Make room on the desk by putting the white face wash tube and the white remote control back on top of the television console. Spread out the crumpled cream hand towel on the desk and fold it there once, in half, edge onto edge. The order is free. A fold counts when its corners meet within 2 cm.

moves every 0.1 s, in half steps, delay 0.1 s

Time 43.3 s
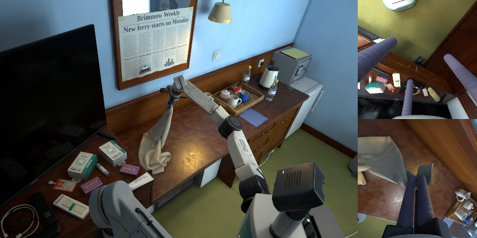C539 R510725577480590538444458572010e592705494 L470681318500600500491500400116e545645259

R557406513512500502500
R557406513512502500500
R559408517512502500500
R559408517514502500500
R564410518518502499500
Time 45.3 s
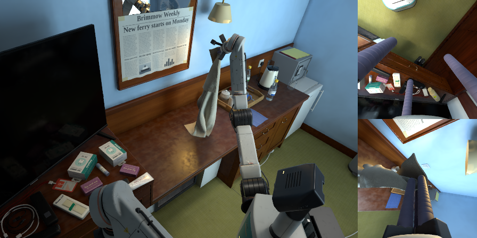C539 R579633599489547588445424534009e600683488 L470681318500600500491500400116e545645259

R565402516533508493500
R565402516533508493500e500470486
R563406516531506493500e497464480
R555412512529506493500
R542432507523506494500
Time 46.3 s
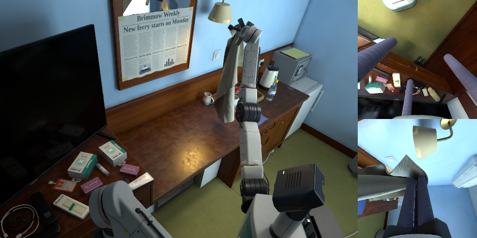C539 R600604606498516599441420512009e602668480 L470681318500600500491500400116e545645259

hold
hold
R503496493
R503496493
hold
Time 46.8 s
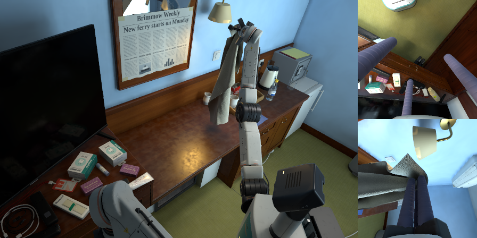C539 R600603606498516599441420512009e602669480 L470681318500600500491500400116e545645259

hold
hold
hold
hold
hold
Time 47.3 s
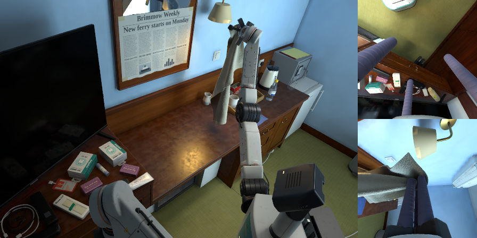C539 R600603606498516599441420512009e602669480 L470681318500600500491500400116e545645259

hold
hold
hold
hold
hold
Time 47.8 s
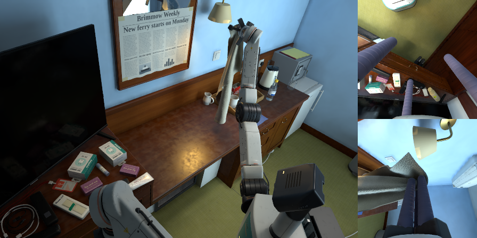C539 R600603606498516599441420512009e602669480 L470681318500600500491500400116e545645259

hold
hold
hold
hold
hold
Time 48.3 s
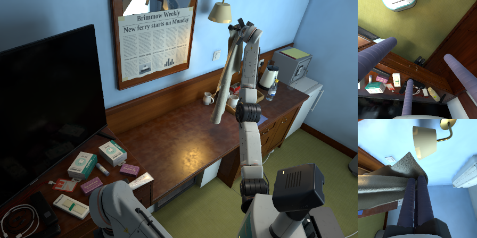C539 R600603606498516599441420512009e602669480 L470681318500600500491500400116e545645259

hold
hold
hold
hold
hold
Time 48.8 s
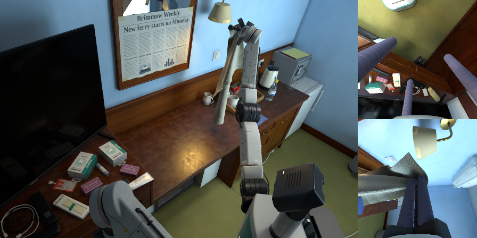C539 R600603606498516599441420512009e602669480 L470681318500600500491500400116e545645259

hold
hold
hold
hold
hold
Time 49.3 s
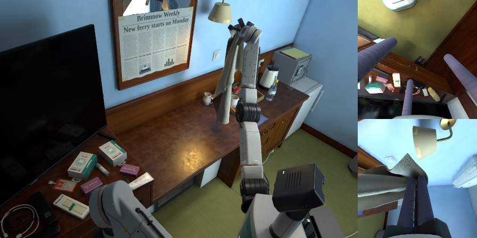C539 R600603606498516599441420512009e602669480 L470681318500600500491500400116e545645259

hold
hold
hold
hold
hold
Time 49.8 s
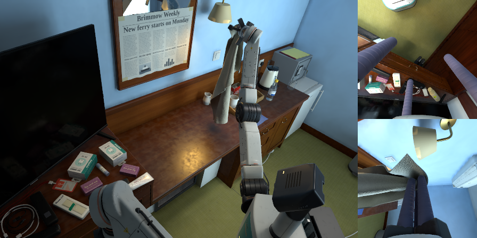C539 R600603606498516599441420512009e602669480 L470681318500600500491500400116e545645259

hold
hold
hold
hold
hold
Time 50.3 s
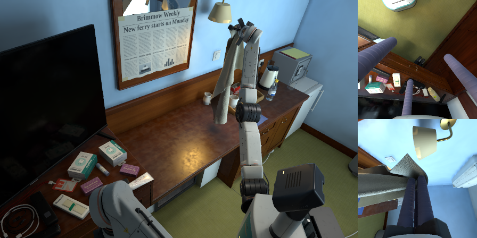C539 R600603606498516599441420512009e602669480 L470681318500600500491500400116e545645259

hold
hold
hold
hold
hold
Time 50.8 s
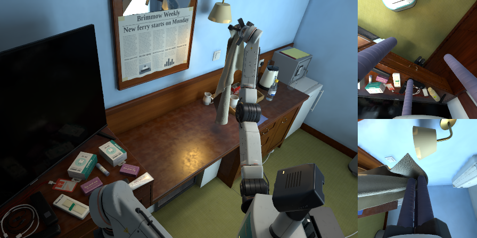C539 R600603606498516599441420512009e602669480 L470681318500600500491500400116e545645259

hold
hold
hold
hold
hold
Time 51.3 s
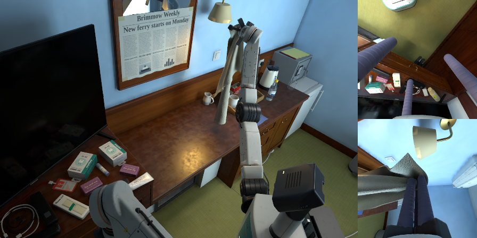C539 R600603606498516599441420512009e602669480 L470681318500600500491500400116e545645259

hold
hold
hold
hold
hold
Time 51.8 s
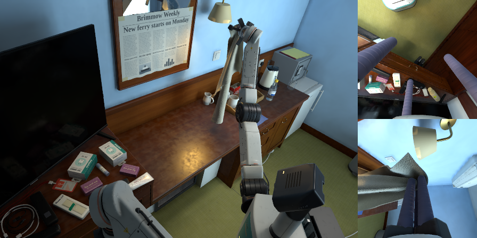C539 R600603606498516599441420512009e602669480 L470681318500600500491500400116e545645259

hold
hold
hold
hold
hold
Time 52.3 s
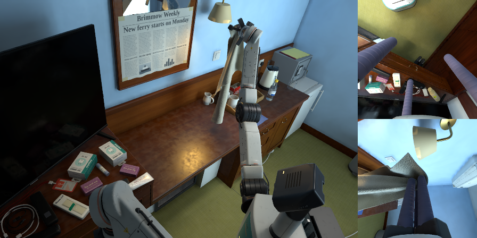C539 R600603606498516599441420512009e602669480 L470681318500600500491500400116e545645259

hold
hold
hold
hold
hold
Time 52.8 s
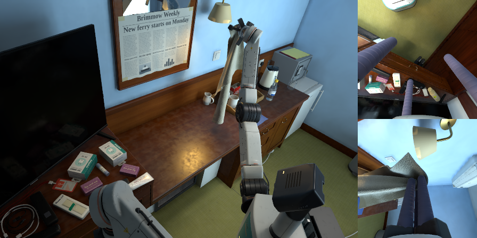C539 R600603606498516599441420512009e602669480 L470681318500600500491500400116e545645259

hold
hold
hold
hold
hold
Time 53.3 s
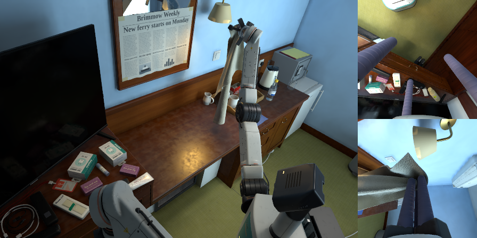C539 R600603606498516599441420512009e602669480 L470681318500600500491500400116e545645259

hold
hold
hold
hold
hold
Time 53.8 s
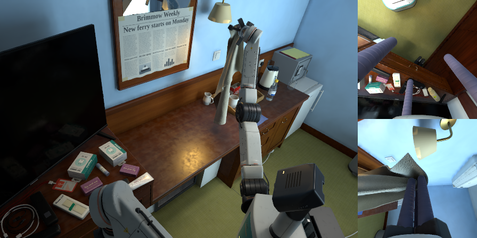C539 R600603606498516599441420512009e602669480 L470681318500600500491500400116e545645259

hold
hold
hold
hold
hold
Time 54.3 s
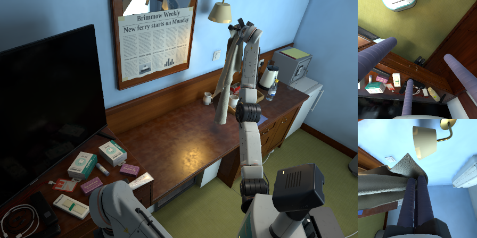C539 R600603606498516599441420512009e602669480 L470681318500600500491500400116e545645259

hold
hold
hold
hold
hold
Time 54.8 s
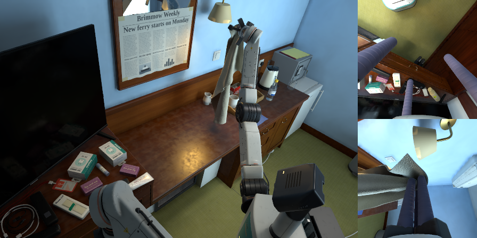C539 R600603606498516599441420512009e602669480 L470681318500600500491500400116e545645259

hold
hold
hold
hold
hold
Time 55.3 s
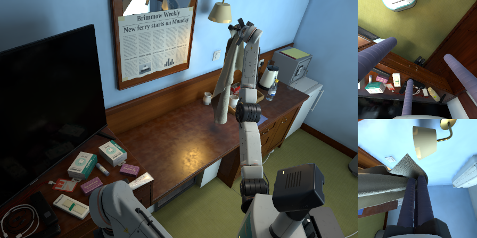C539 R600603606498516599441420512009e602669480 L470681318500600500491500400116e545645259

hold
hold
hold
hold
hold
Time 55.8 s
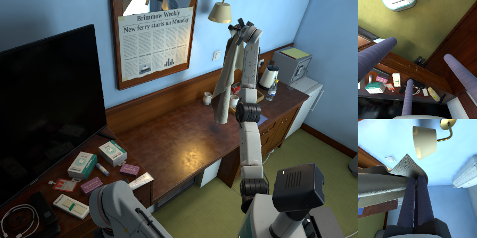C539 R600603606498516599441420512009e602669480 L470681318500600500491500400116e545645259

hold
hold
hold
hold
hold
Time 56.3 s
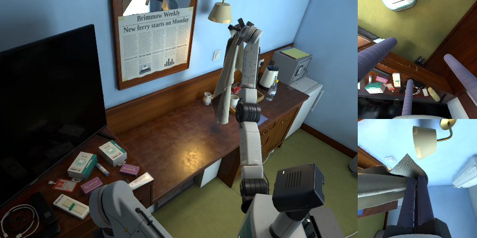C539 R600603606498516599441420512009e602669480 L470681318500600500491500400116e545645259

hold
hold
hold
hold
hold
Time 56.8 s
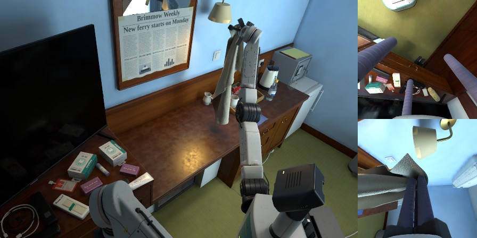C539 R600603606498516599441420512009e602669480 L470681318500600500491500400116e545645259

hold
hold
hold
hold
hold
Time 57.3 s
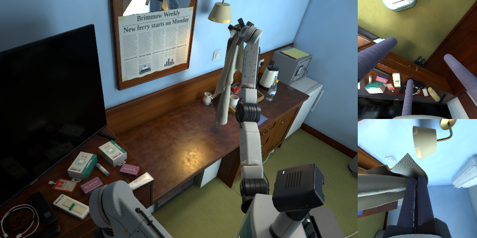C539 R600603606498516599441420512009e602669480 L470681318500600500491500400116e545645259

hold
hold
hold
hold
hold
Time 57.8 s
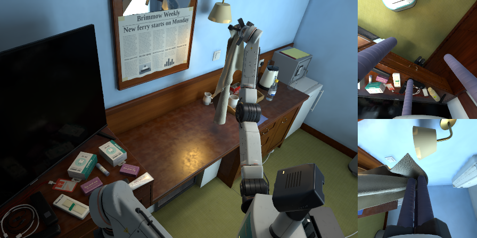C539 R600603606498516599441420512009e602669480 L470681318500600500491500400116e545645259

hold
hold
hold
hold
hold
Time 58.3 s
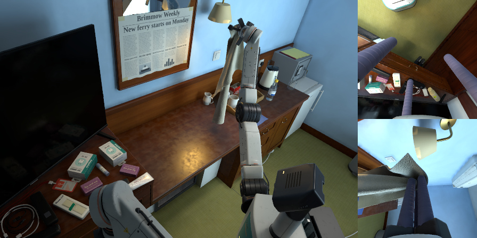C539 R600603606498516599441420512009e602669480 L470681318500600500491500400116e545645259

hold
hold
hold
hold
hold
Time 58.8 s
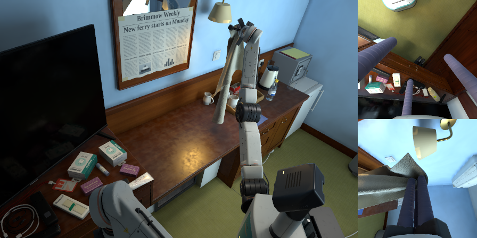C539 R600603606498516599441420512009e602669480 L470681318500600500491500400116e545645259

hold
hold
hold
hold
hold
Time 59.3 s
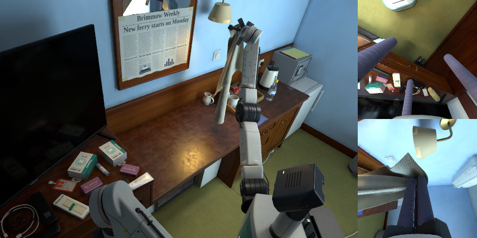C539 R600603606498516599441420512009e602669480 L470681318500600500491500400116e545645259

hold
hold
hold
hold
hold
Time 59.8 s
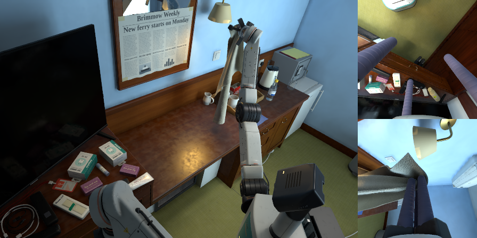C539 R600603606498516599441420512009e602669480 L470681318500600500491500400116e545645259

hold
hold
hold
hold
hold
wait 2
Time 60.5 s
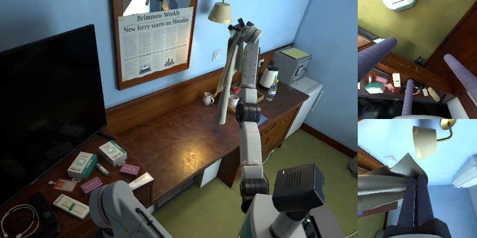C539 R600603606498516599441420512009e602669480 L470681318500600500491500400116e545645259

hold
hold
hold
hold
hold
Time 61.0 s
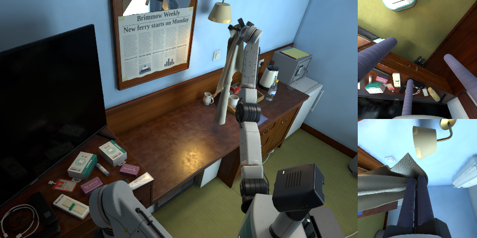C539 R600603606498516599441420512009e602669480 L470681318500600500491500400116e545645259

hold
hold
hold
hold
hold
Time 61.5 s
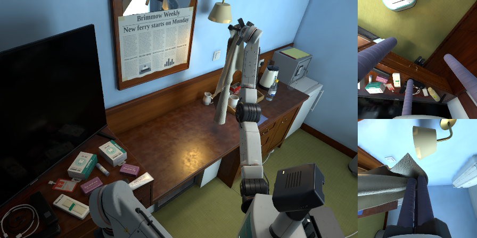C539 R600603606498516599441420512009e602669480 L470681318500600500491500400116e545645259

hold
hold
hold
hold
hold
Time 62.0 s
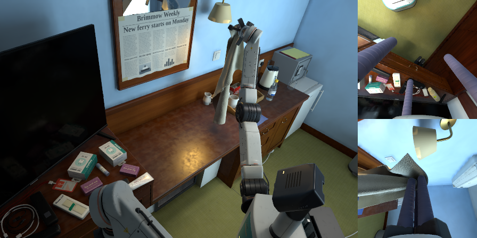C539 R600603606498516599441420512009e602669480 L470681318500600500491500400116e545645259

hold
hold
hold
hold
hold
hold
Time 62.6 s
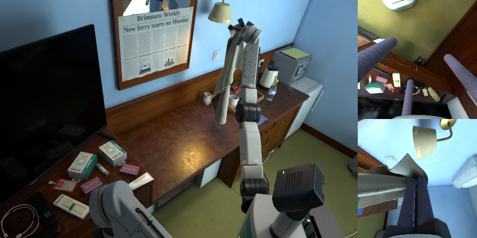C539 R600603606498516599441420512009e602669480 L470681318500600500491500400116e545645259

hold
hold
hold
hold
hold
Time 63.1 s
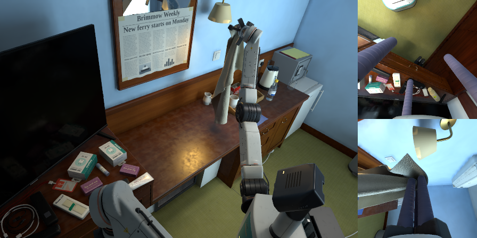C539 R600603606498516599441420512009e602669480 L470681318500600500491500400116e545645259

hold
hold
hold
hold
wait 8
R503506483500500502500
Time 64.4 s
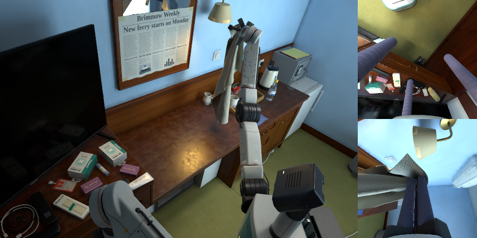C539 R600603605498516599441420512009e602669480 L470681318500600500491500400116e545645259

R501516469499500506500
R500528464495502509500e494566535
R501532455493502509500e495562529
R500532451494502511500e498560525
R501538443492502513500e506558523
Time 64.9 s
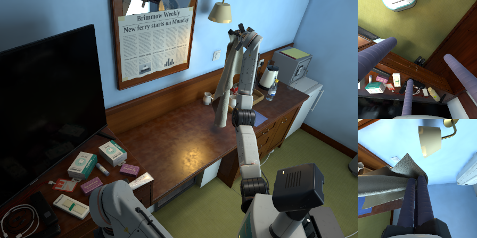C539 R599611596498519598448416515009e602687490 L470681318500600500491500400116e545645259

R497548434490502516500e514564522
R493556428489502518500
R484560424487502518500
R471562420485500521500
R461562419485498521500
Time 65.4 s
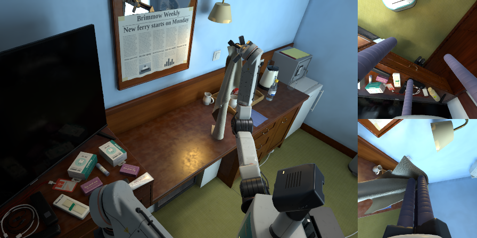C539 R595627577496526596462410523009e607705495 L470681318500600500491500400116e545645259

R453560420483496521500
R447560421483494521500
R445558424483494521500
R445558424483496523500
R451550433485496519500
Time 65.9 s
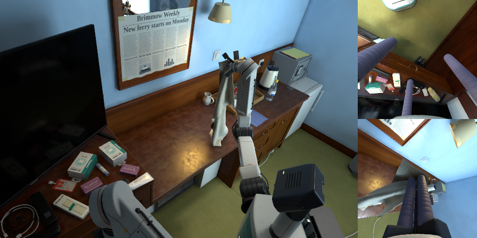C539 R580645554485537592481408534009e612715496 L470681318500600500491500400116e545645259

R469530458490496512500
R484514478493498507500
R494508485495500505500
R494506485496500503500
R494506485498498502500
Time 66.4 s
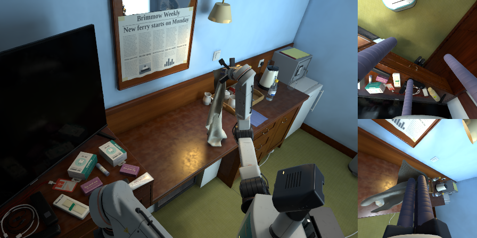C539 R575649549482541589485409539009e613717496 L470681318500600500491500400116e545645259

R494506485498498502500
R494506485497500505500
R494506485497500505500e510500498 Le495500505
R493506483e515502495
R493508483499498504500e517500495
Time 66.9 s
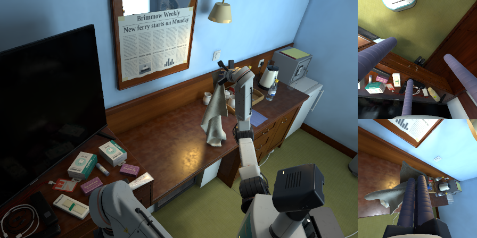C539 R573652546480543588487410541009e614718496 L470681318500600500491500400116e545645259

R493508481497498505500e520500497 Le497500505
R493508481497500505500e517498495
R488510476497500505500e517498495
R483514470495498507500e523500494
R481518469493498509500e525502494
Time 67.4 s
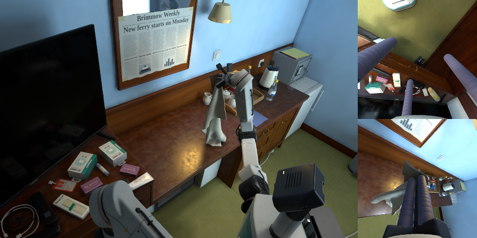C539 R569656541477545587492410544009e620718495 L470681318500600500491500400116e545645259

R480520467493498509500e520504497
R479522467493498509500e515500495
R468532454492496511500e520506497
R453546437488496516500e518510497
R446554426487496520500e512510498
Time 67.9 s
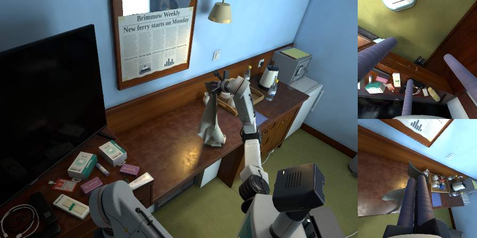C539 R560665530471547583500413549009e626719494 L470681318500600500491500400116e545645259

R444558426485496519500e504510501
R449556435482498515500e500504500
R457550444479500509500e498490498
R459548448478500503500e498482498
R454554442478500503500e494484501
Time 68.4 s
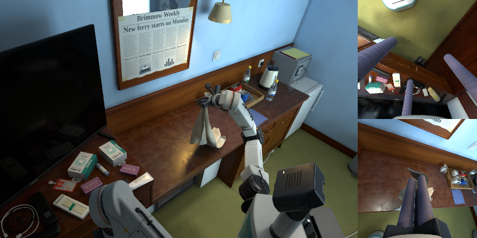C539 R546680513465557575509423563009e627718493 L470681318500600500491500400116e545645259

R445562436474500504500e480486503
R443564432472500504500e471492507
R443566434473500506500e465500508
R443566434473502506500
R445566432472502504500
